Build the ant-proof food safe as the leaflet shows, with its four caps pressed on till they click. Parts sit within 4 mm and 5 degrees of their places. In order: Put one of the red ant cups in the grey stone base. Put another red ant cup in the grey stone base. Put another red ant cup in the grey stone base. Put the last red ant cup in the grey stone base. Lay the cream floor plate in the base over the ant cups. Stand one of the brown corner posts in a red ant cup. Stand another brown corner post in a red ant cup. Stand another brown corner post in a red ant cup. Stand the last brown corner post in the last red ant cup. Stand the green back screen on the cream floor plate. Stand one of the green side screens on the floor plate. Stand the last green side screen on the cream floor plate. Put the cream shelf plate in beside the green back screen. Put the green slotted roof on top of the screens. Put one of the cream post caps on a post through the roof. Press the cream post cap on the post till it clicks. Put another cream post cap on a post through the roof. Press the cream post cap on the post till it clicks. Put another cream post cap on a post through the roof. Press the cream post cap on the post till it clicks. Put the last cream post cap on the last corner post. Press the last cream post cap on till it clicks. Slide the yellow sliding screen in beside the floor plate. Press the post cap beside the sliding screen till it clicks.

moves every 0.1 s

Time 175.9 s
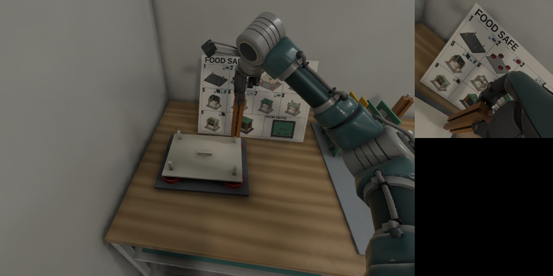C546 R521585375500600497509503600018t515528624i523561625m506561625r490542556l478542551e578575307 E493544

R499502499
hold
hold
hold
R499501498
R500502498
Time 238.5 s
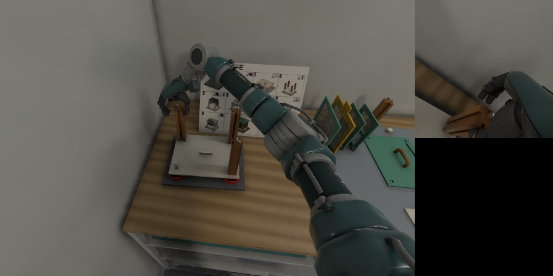C550 R470618380501600500400501510054t515510624i523579625m506579625r490541562l479539557e544583317 E491549

Rt500499500r500500502l500500502
Rt500506500l500500502
Rt500508501r500500502
Rr500500502
hold
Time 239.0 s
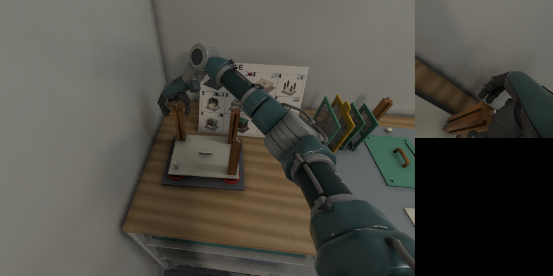C550 R470618380501600501400501510053t515512625i524580625m506580625r490541565l479539559e543583317 E491549

hold
hold
R500493498
R500485497
R499474497
R498466496
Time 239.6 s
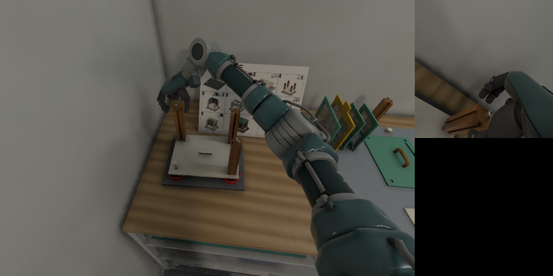C550 R470613380501600501400501510052t515513625i524580625m506580625r490541566l479539559e544581317 E491549

R499459497
R503458499500501500500
R512468500500506500500
R522482500500512500500
R529493501500516500500
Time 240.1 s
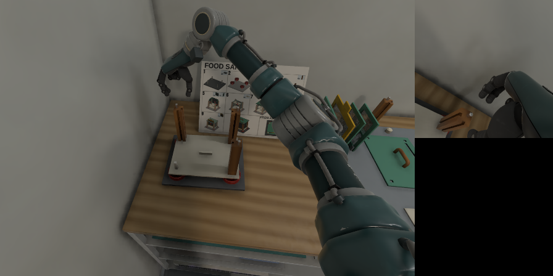C550 R475596380501600501402500518052t515513625i524580625m506580625r490541566l479539559e548575319 E491549

R531498503500517500500
R529500502500518500500e529503494
R527501500499518500500
R528501499500518500500
R528500499500517500500
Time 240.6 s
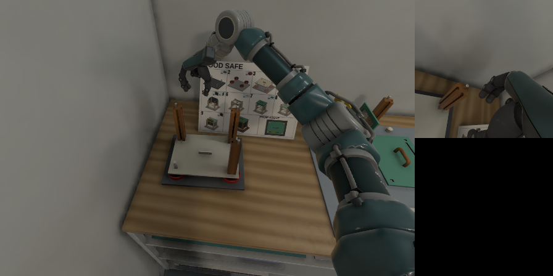C550 R490595381500600500412500547052t515513625i524580625m506580625r490541566l479539559e563576315 E491549

R529500501500517500500
R528499502500518500500
R528500502500518500500
R528500500500517499500
R529501501500517499500
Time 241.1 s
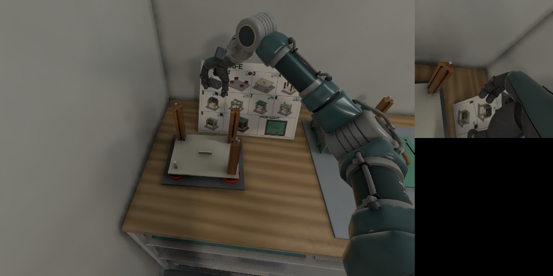C550 R505595382500600500431500572052t515513625i524580625m506580625r490541566l479539559e574578310 E491549

R528501502500518500500
R528501502500518500500
R528501502500518500500
R528501502500517500500
R527501502500517500500
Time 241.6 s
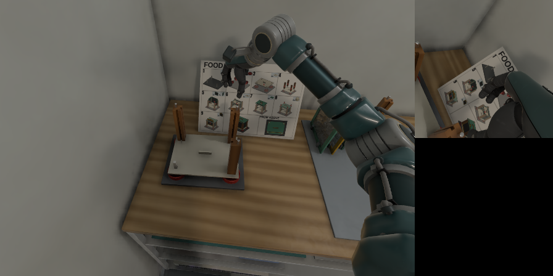C550 R520596384500600500457500590052t515513625i524580625m506580625r490541566l479539559e582578305 E491549

R527499502500517499500e512495493
R529498502500518499500
R529498502500518500500
R529498501500518500500
R530499500500517500500
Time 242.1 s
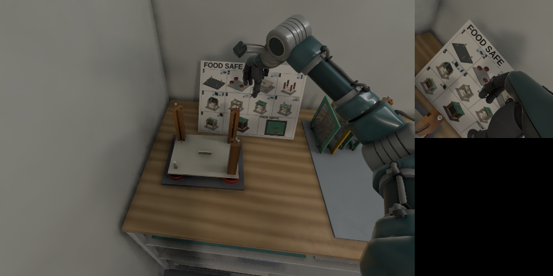C550 R533596385500600500483500599052t515513625i524580625m506580625r490541566l479539559e588577301 E491549

R530499500500517500500
R529500501500518499500
R528501502500518499500
R527502502500517499500
R526501502500517500500
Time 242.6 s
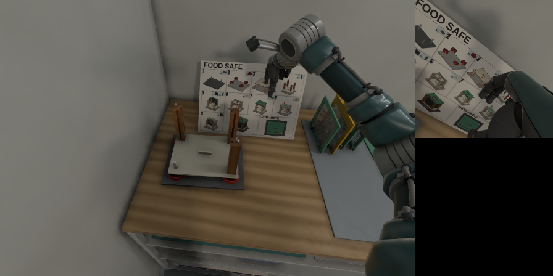C550 R550597387500600500517500598052t515513625i524580625m506580625r490541566l479539559e591576298 E491549

R524499501500516500500
R521498501500514500500
R517498501500511499500
R514499500500508499500
R510500499500506500500
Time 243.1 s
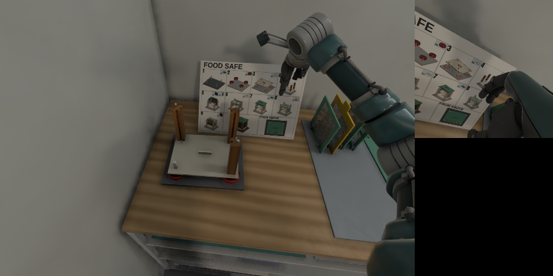C550 R561596388500600499539500592052t515513625i524580625m506580625r490541566l479539559e592575298 E491549

R507500499500504500500
hold
hold
hold
B500499500
B499495500
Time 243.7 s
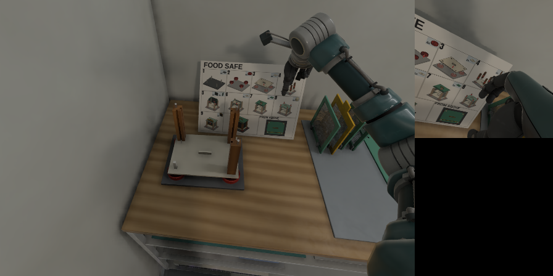C550 R563597388500600499542501591052t515513625i524580625m506580625r490541566l479539559e593575297 E491549

B497490500
B496484500
B495479499
B493474499
B492470499
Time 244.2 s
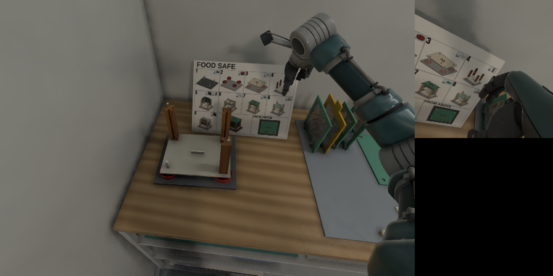C550 R563597388500600499542501591052t515513625i524580625m506580625r490541566l479539559e593575297 E491549

B491466500
B490462499
B489458499
B488454499
B487451499
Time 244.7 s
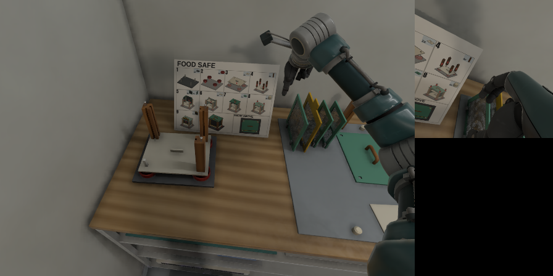C550 R563597388500600499542501591052t515513625i524580625m506580625r490541566l479539559e596575297 E491549

B487449499
B486448499
B486447499
B486447499
B486446499
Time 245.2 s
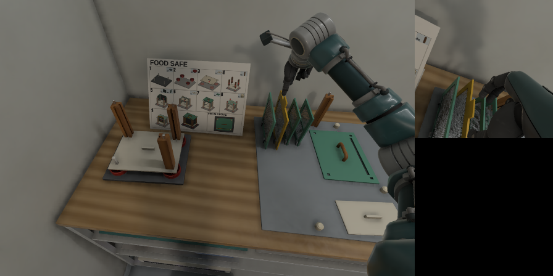C550 R563597388500600499542501591052t515513625i524580625m506580625r490541566l479539559e593575297 E491549

B486447499
B486447499
B487449499
B487451499
B488454499
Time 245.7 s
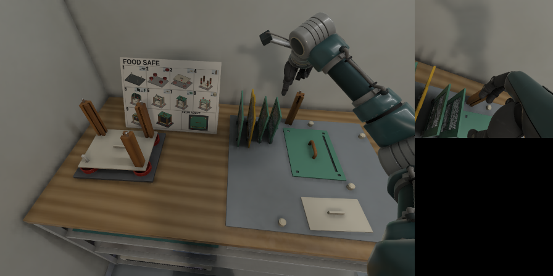C550 R562597388500600499542501591052t515513625i524580625m506580625r490541566l479539559e592575297 E491549

B489457499
B490460499
B491464499
B492469500
B493473500
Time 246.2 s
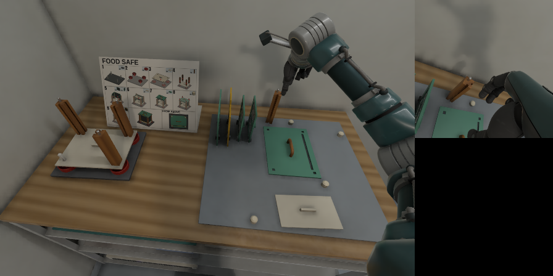C550 R562597388500600499542501591052t515513625i524580625m506580625r490541566l479539559e592575298 E491549

B494478500
B495483499
B497488499
B498494500
hold
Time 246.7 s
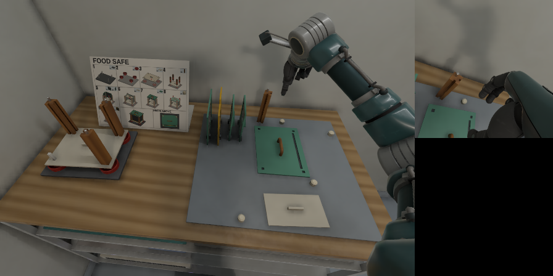C550 R562597388500600499542501591052t515513625i524580625m506580625r490541566l479539559e592575298 E491549

hold
hold
hold
hold
hold
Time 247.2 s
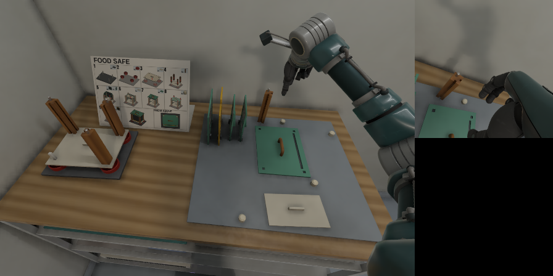C550 R563597388500600499542501591052t515513625i524580625m506580625r490541566l479539559e593575297 E491549

hold
hold
E491496
E470485
E446472
E434465
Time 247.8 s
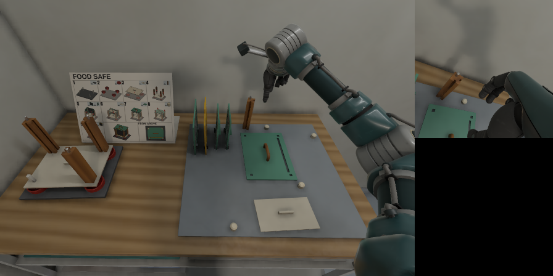C547 R548598393500600499534501594052t515513625i524580625m506580625r490541566l479539559e586576305 E486546

E443470
hold
hold
hold
hold
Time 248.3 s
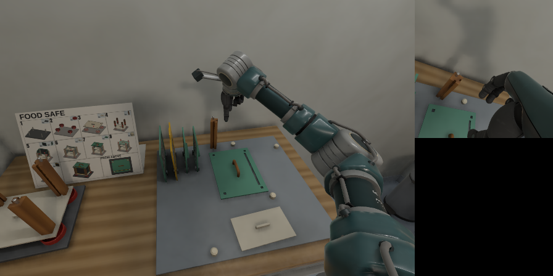C541 R515600399500600499515501599052t515513625i524580625m506580625r490541566l479539559e569579320 E475540

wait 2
R499500499
R498502504
R496505510
R492508518
R489511525
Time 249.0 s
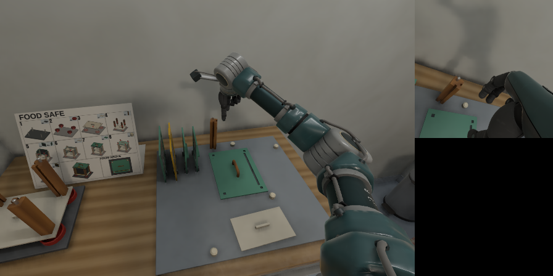C541 R513603404500600499515501599052t515513625i524580625m506580625r490541566l479539559e566579322 E475540

R485514533501499500500
R484516536
R485517534
R488515529
R491514521
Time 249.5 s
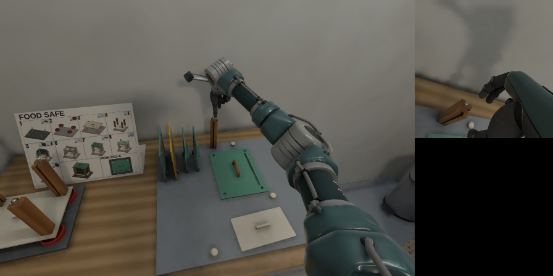C541 R507610420500600499514501599052t515513625i524580625m506580625r490541566l479539559e549579327 E475540

R493513514502500500500
R496514508
R497515504
R499516501
R499516499
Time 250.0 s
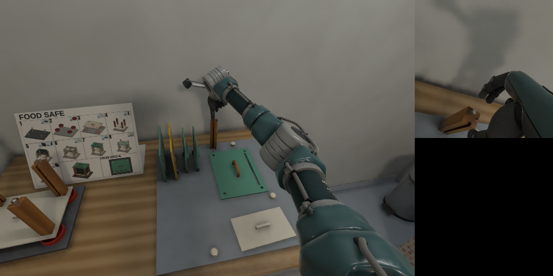C541 R505619425500600500514500599052t515513625i524580625m506580625r490541566l479539559e542580328 E475540

R500517498
R499516498
R499517498
R500516498
R500513498
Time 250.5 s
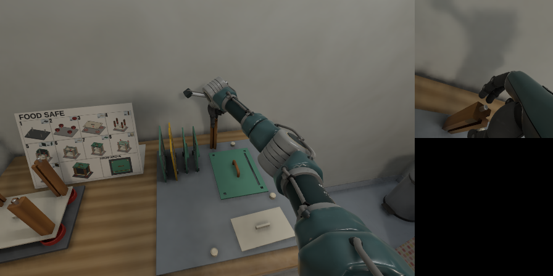C541 R505627426500600500514500599052t515513625i524580625m506580625r490541566l479539559e542584327 E475540

R500509498
R500505498
hold
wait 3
Rt500502500i500497500m500497500
Rt500504500i500495500m500495500
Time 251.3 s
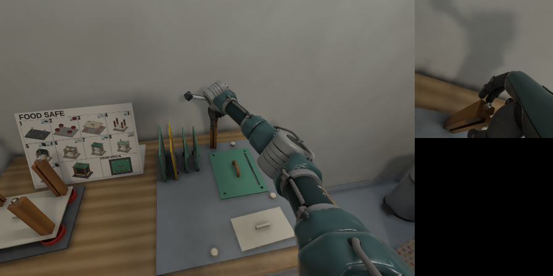C541 R505630426500600500514500599050t516514625i524579625m506578625r490541566l479539559e542585327 E475540

Ri500495500
Rt499505500i500495500m501495500
Rt499505500i500495500m501495500
Rt500505500i500495500m500495500
Rt500505500i500495500m500495500
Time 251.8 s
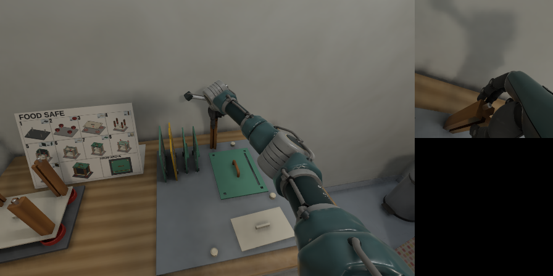C541 R505630426500600500514500599034t515521625i524571625m506570625r490541566l479539559e542585327 E475540

Rt500505500i500495500m500495500
Rt500506500i500495500m500495500
Rt500506500i500495500m500495500
Rt500503499i500499500m500499500
Rt501512497i499495499m500495498r500500499l500500499
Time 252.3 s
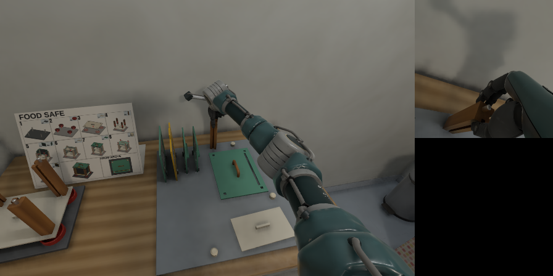C541 R505630426500600500514500599023t515527625i524565626m506565626r490541566l479539559e542585327 E475540

Rt502523492i499490496m499491495r500500497l500500497
Rt503529489i498486495m499486494
Ri498486495r500500497l501501497
Rt503528489i498485495m499486494r500500497l501501498
Rl501501498
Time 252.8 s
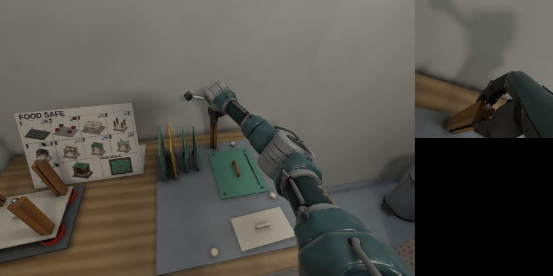C541 R505630425500600500514500599018t515531624i523564625m506564624r490541561l479540555e542585326 E475540

R499498497r500500497l500500498
hold
Rt502528489r500501497l500500498
R500498498
hold
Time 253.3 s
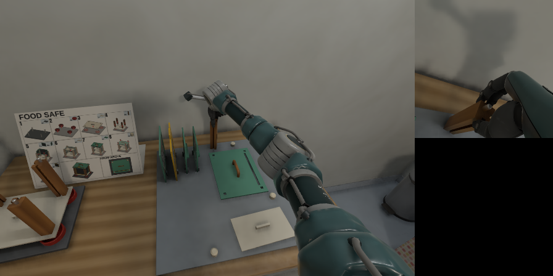C541 R505630425500600500514500599018t515531624i523564625m505564624r490541558l479541552e542585326 E475540

Rr499501498l500501499
R500495498
R500488497
R500481497e501489503
R500477497
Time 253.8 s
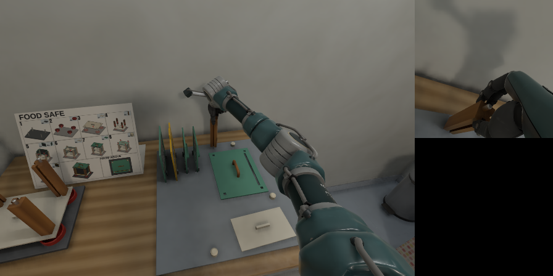C541 R505625425500600501514499599018t515531624i523564625m505564624r490542556l478542551e543584327 E475540

R500476497
R499476496
R499478493
R500481489500499500500
R501483484500496500500
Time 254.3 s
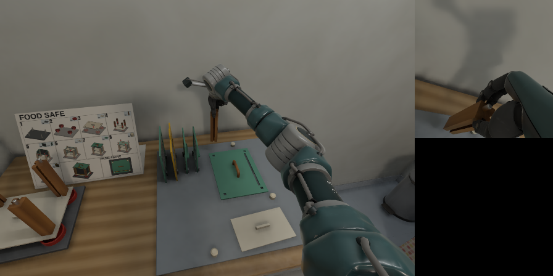C541 R505615422500600501513499599018t515531624i523564625m505564624r490542556l478542551e546580327 E475540

R502485478500492500500
R503486468500488500500
R505489458499484500500
R505490452499482500500
R504491450499482500500e543501483
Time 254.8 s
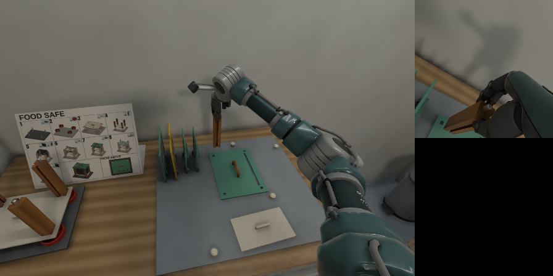C541 R507609404500600501489499599018t515531624i523564625m505564624r490542556l478542551e563583322 E475540

R503491450499482500500
R505490451499481500500
R505489452499481500500
R505490451499482500500
R503491451499482501500
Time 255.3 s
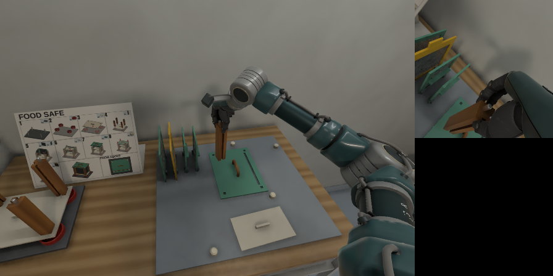C541 R509604380501600501458500591018t515531624i523564625m505564624r490542556l478542551e582580312 E475540

R500492451499482501500
R496493454499482500500
R492494456499481500500
R487494460500481500500e512490490
R482494464499482500500
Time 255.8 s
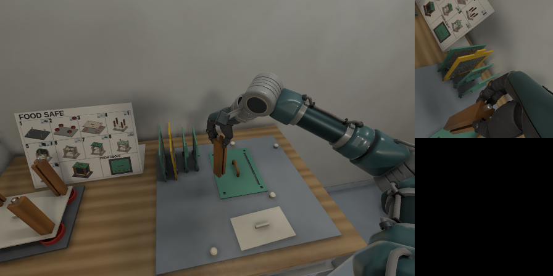C541 R506601359501600501432500573018t515531624i523564625m505564624r490542556l478542551e593575304 E475540

R476495468499482500500
R470497470499482501500
R465499471500482501500
R462500470500482500500
R462499471500482500500
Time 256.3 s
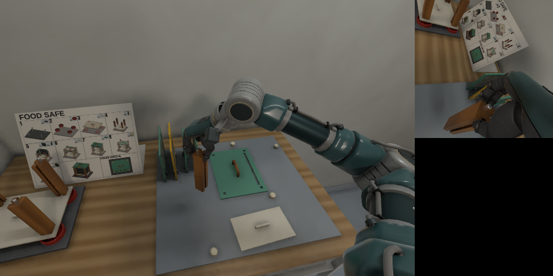C541 R490601344500600500412500548018t515531624i523564625m505564624r490542556l478542551e586579309 E475540

R463498471500482500500
R465498472500482500500
R466499472500482500500
R466500473499482500500
R464501472499482500500t502528489i498485495m500487495r500501500
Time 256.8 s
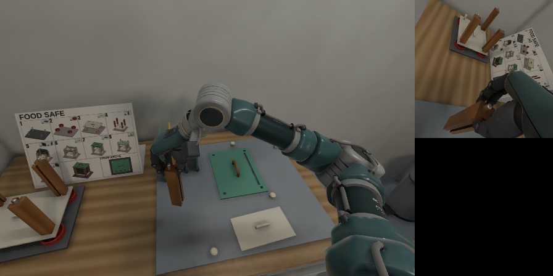C541 R474600332500600500402500521018t515531624i523564625m505564624r490542556l478542551e572584318 E475540

R464501472500482501500
R464500471500482501500
R467499473500484500500
R470499475500485500500
R475499479500487500500
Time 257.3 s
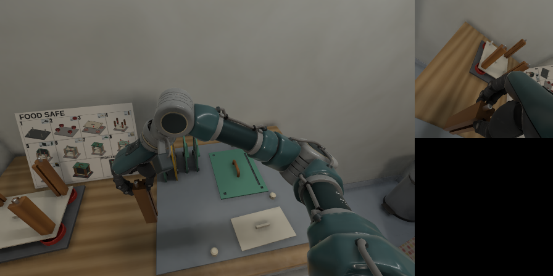C541 R456601318500600500401500488018t514531624i523564625m506564625r490543556l478542551e554588324 E475540

R480500483500490500500e480499505
R485499487500493501500
R490498490500495501500
R494499493500497500500
hold
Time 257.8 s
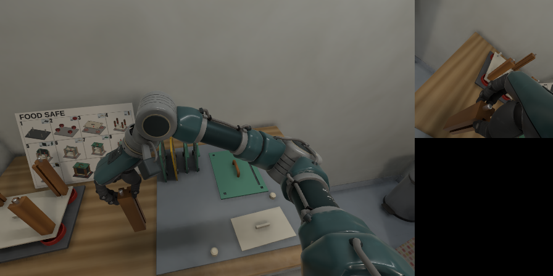C541 R450601313500600500402500478018t514531624i523564625m506564625r490543556l478542551e546588326 E475540

hold
R500499499
hold
hold
hold
R499500499
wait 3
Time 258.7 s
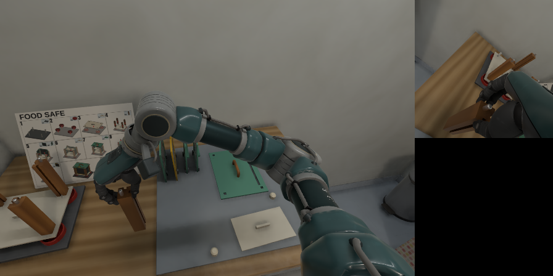C541 R450601314500600500402500478018t514531624i523564625m506564625r490543556l478542551e546588326 E475540

B501502500
B502508500
B505517500
B507527500
B510537501
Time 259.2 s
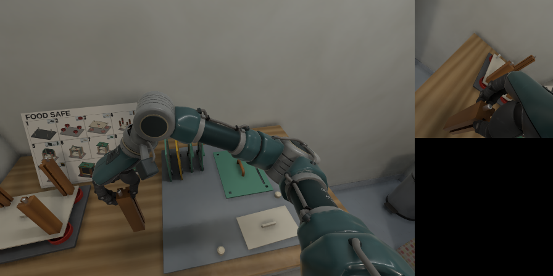C541 R449601313500600500402500478018t514531624i523564625m506564625r490543556l478542551e546588326 E474540

B512545501
R499500498 B514552501
Rt504528489 B516558500
B517563500
B518567500
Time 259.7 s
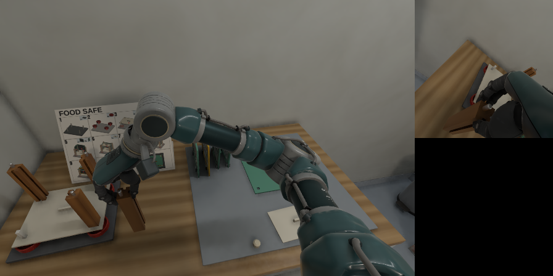C541 R449601313500600500402500478018t515531624i523564625m506564625r490543556l478542551e549588326 E474540

B519569501
B520571501
B520571500
B519571500
B518568500
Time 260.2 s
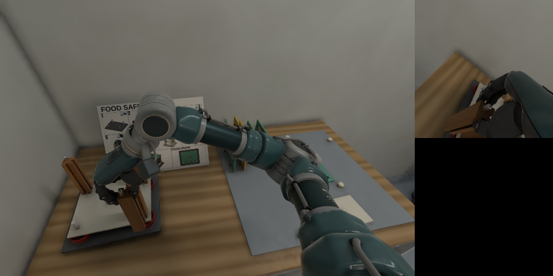C541 R450601314500600500402500478018t515531624i523564625m506564625r490543556l478542551e550588326 E475540

B517564501
B516559501
B515554501
B513547500
B511539500
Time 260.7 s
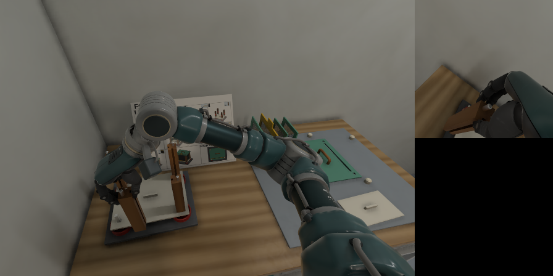C541 R450601314500600500402500478018t515531624i523564625m506564625r490543556l478542551e549588326 E475540

B508531500
B506522500
R501499499 B503512500
hold
hold
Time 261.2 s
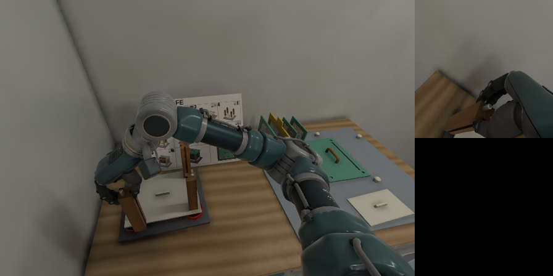C541 R450601314500600500402500478018t515531624i523564625m506564625r490543556l478542551e547588326 E475540

hold
hold
hold
hold
hold
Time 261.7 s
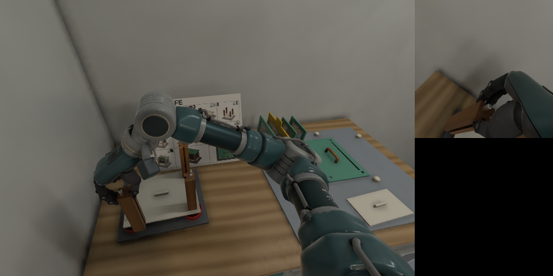C541 R450601314500600500402500478018t515531624i523564625m506564625r490543556l478542551e546588326 E475540

hold
E502500
E516508
E541521
E564533
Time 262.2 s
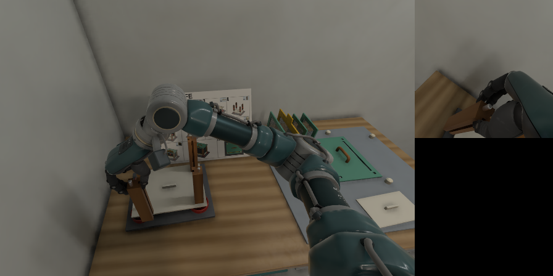C544 R457600318500600500401500487018t515531624i523564625m506564625r490543556l478542551e554587321 E479543

E570536
E553527
hold
hold
hold
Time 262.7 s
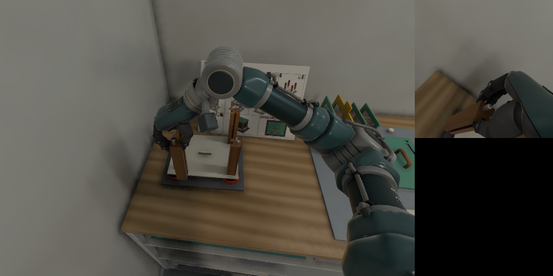C550 R478597325500600500400500508018t515531624i523564625m506564625r490543556l478542551e573584308 E492549

hold
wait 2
R496500504
R493501511
R488501519
R485502524i498484495
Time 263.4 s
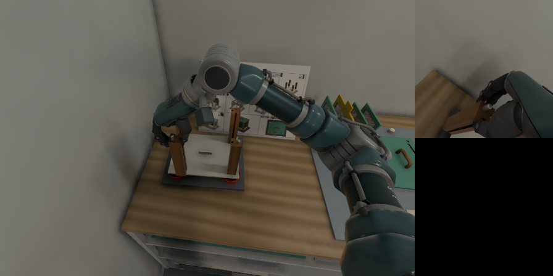C550 R475598330500600500400500509018t515531624i523564625m506564625r490543556l478542551e570584309 E492549

R482502527
R483502527
R486502523
R491502518500501500500
R495503511
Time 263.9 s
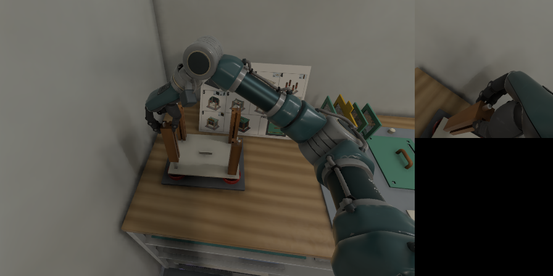C550 R469599341500600499400500508018t515531624i523563625m506564625r490543556l478542551e561583313 E492549

R497503505
R498505501
R498506500
R498508499501500500500
R498509499
